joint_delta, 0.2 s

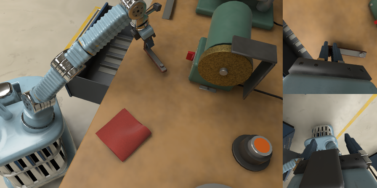R joints -12 12 17 61 -23 115 20, 425 -202 941, 0 0 -100, 0 -100 0, 94. L joints 19 23 -104 39 -142 -99 0, 168 725 936, -2 37 -93, 100 5 0, 16. Torso joints 241. Camera 733 368 1574, -46 28 -84, 45 89 4

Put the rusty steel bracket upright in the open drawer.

R500499500501500500500500 L420449452576466533368485
